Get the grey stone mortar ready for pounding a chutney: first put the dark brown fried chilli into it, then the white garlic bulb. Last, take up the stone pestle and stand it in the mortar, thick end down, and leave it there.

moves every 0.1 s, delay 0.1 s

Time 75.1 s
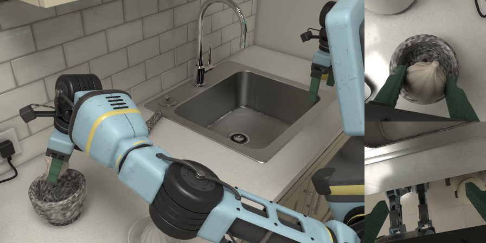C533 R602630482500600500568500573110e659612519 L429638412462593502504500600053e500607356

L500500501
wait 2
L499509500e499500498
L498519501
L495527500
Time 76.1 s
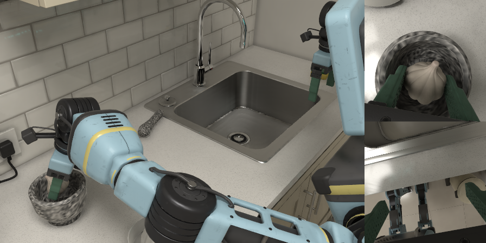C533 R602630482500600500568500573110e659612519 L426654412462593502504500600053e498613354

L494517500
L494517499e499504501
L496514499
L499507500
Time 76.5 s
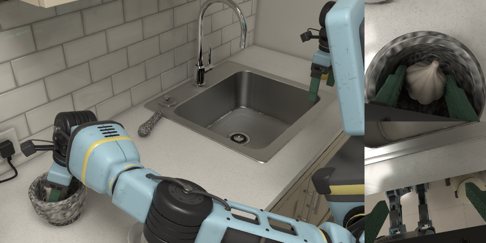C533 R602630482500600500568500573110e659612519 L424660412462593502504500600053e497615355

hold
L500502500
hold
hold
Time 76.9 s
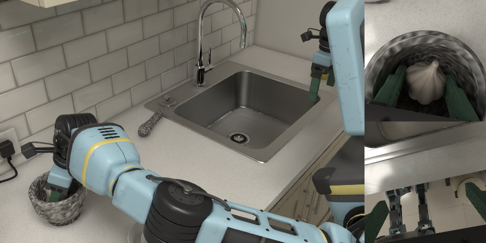C533 R602630482500600500568500573110e659612519 L424661412462592502504500600053e497616355

hold
L500502500500500499515
L500502500500500499505
hold
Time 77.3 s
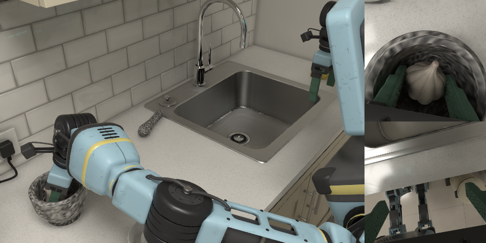C533 R602630482500600500568500573110e659612519 L424661413462593502505500600060e497616355

hold
L500497500
L502489500
L505478501501499499500
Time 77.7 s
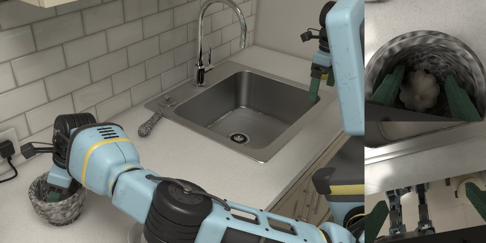C533 R602630482500600500568500573110e659612519 L424660412463593502504500600058e497616355

L509463501504496496500
L511454503507492493500
L511457508510488490500
L511464514512486488503
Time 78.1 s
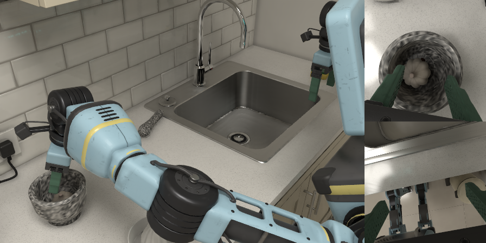C533 R602630482500600500568500573110e659612519 L429642414472596508492490599058e500610361

L517479527513485487500
L525495541514484486500
L529507551514484486500
L529513555514484486500e502506516
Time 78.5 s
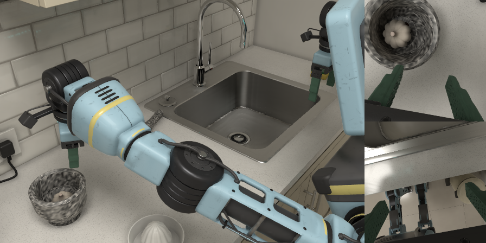C533 R602630482500600500568500573110e659612519 L439637430489597523466475591061e503610373

L529514556514484486500
L529514554514484487500
L529514552514484487500
L528513551514485486500e498510503
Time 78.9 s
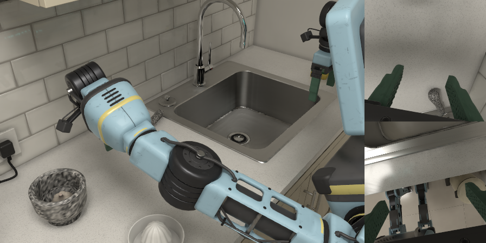C533 R602630482500600500568500573110e659612519 L451643451500592538442469575061e503613376

L528513554514485486500
L529513556514484487500
L527511553514485488500
L523509547513487488500e501511508
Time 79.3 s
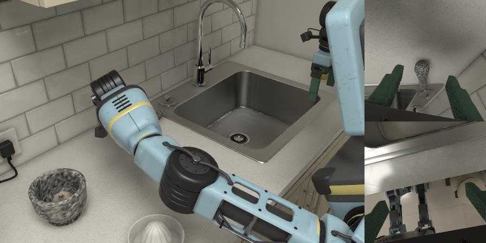C533 R602630482500600500568500573110e659612519 L466649477508580559418472550061e502620380

L518507537510489491500
L512505526507492494500
L505502513
L501501504502499499500
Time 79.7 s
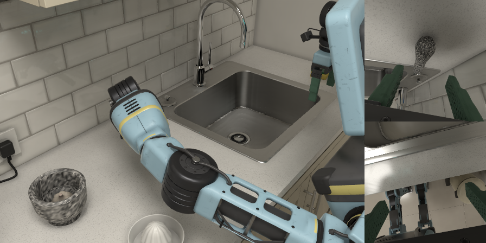C533 R602630482500600500568500573110e659612519 L472651488509573568410477537061e503622383

L500500500501500500500
hold
L499500500
hold
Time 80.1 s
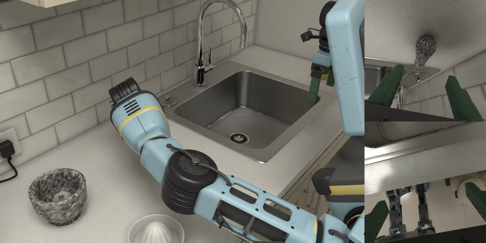C533 R602630482500600500568500573110e659612519 L472651488509572569410476537061e502623383

L500503502500500500490
L502509507
L502516512
L502523517
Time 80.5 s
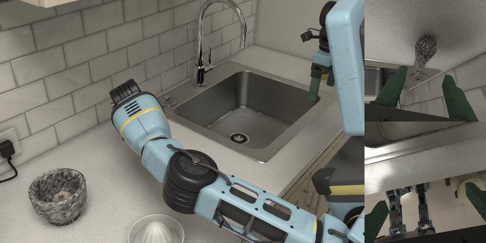C533 R602630482500600500568500573110e659612519 L473654490509572569410477537051e503624384

L501525517500499500500
L501523514
L501518510
L501515507
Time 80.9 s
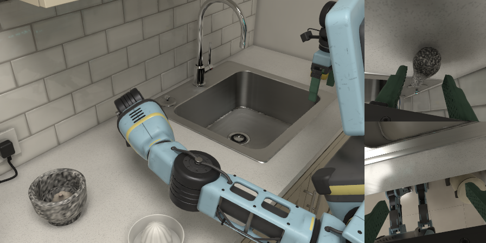C533 R602630482500600500568500573110e659612519 L473664497509572569410477536051e506630392

L501512505
L500506502
hold
hold
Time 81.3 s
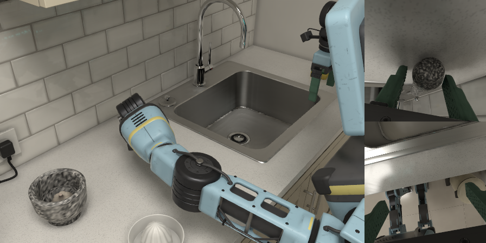C533 R602630482500600500568500573110e659612519 L474668499509572569410477536051e507633394

L500500500500500500460
L499501500500500500460
L500501500500500500460
L500501500500500500490
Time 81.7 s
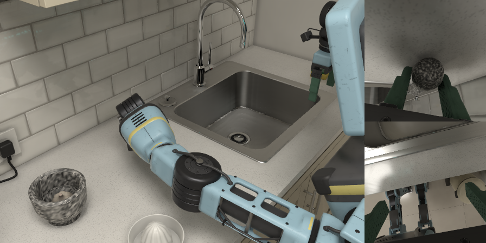C533 R602630482500600500568500573110e659612519 L474668499508572569410476536038e507633394

L500501500500500500490
L500501500500500500490
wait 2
L501497499
L502489495499501500500e498490497
R500500500 L503481491499503499500e498487495
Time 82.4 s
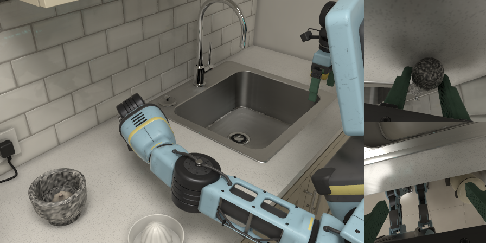C533 R602630482500600500568500573110e659612519 L474668498508572568410477536038e506633393

L504480485499505498500e495489491
L504487484499505498500
L502493491499503499500
L501497497500501499500
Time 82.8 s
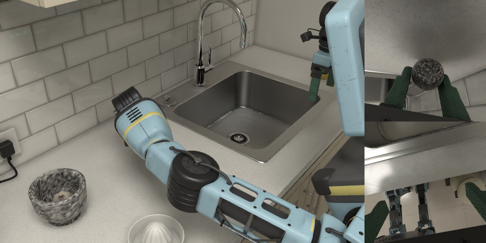C533 R602630482500600500568500573110e659612519 L475661492514574566412479542038e505628389

hold
L500500500
L501500497500501499500
L503501489499504499500
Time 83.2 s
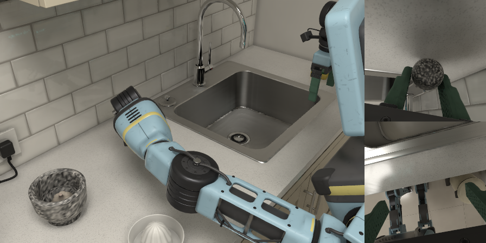C533 R602630482500600500568500573110e659612519 L475661492516573566412480543038e504628389

L506502478497507498500
L510502468496510496500
L514502463496512494500
L515503459495513494500e490500472
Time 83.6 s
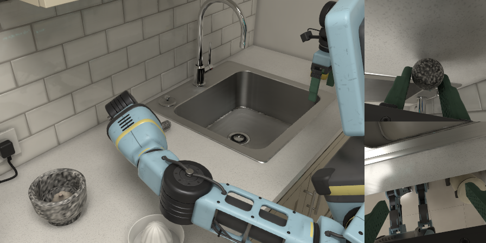C533 R602630482500600500568500573110e659612519 L478662481526575561417486553038e501629382

L514503458495513495500e492499471
L512504460496512495500e493501474
L510506464496510495500
L506507473497507497500
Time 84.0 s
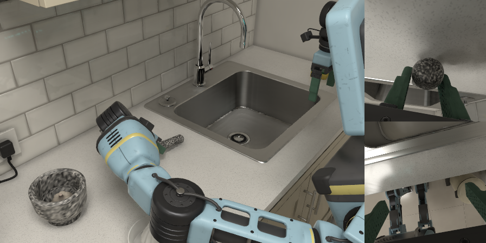C533 R602630482500600500568500573110e659612519 L483664464542576550427496568038e496629370

L504509481498505498500
L503510486
L502509490499502499500
L501505495
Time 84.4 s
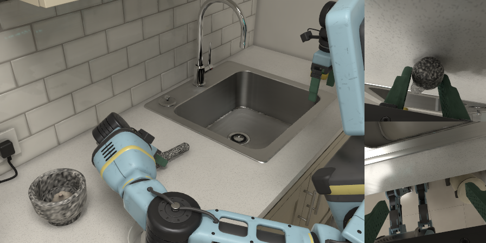C533 R602630482500600500568500573110e659612519 L485668455548576545432500573038e494632363

hold
hold
L500502500500500500515
hold
L500501500
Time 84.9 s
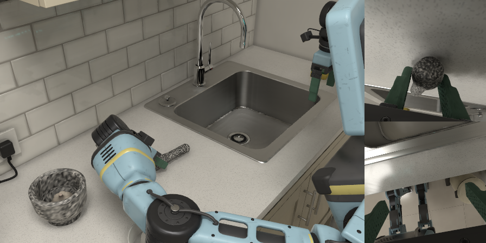C533 R602630482500600500568500573110e659612519 L485668455548576544432500573041e494632362

hold
L501497501498500502505
L503493503493500507500
L506488505488500513500
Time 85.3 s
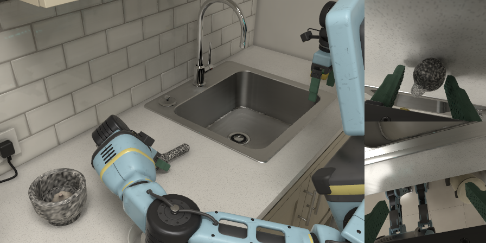C533 R602630482500600500568500573110e659612519 L485668455547577544432500573057e494632363

L509485508482500518500e512465524
L510485509479500521500e516463534
L509490510477500523500e521468540
L508496509477500523500e524474543
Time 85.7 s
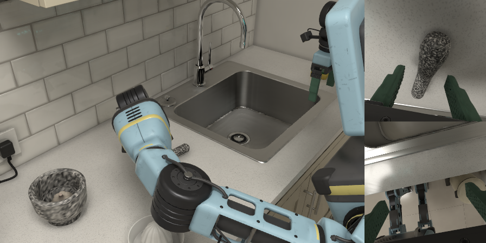C533 R602630482500600500568500573110e659612519 L489662458524594523432500574057e499619373

L508497508477500523500e528478544
L509496508477500524500e532482546
L510495509477501524500e536489547
L509495509479501521500
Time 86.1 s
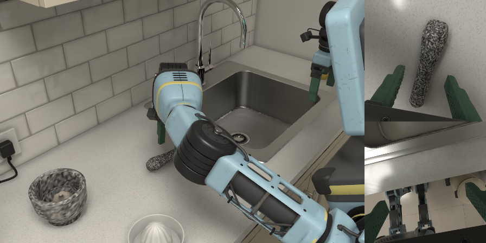C533 R602630482500600500568500573110e659612519 L493660462483598485432500574057e517608397

L506495507484500516500
L504497504490500510500
L502499502496500505500
hold
